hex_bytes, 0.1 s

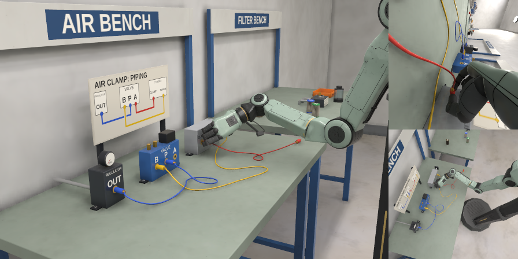R 30 455 1473, -73 57 37, -48 -5 -87, 3, tips 22 39 128, 26 67 131, 8 54 76, -13 52 68. Base. Camera 500, -1 26 96, 100 2 0

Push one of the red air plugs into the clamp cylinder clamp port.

7F77F3814800800800FFF80080080080080080080080A7F4800800800800800800
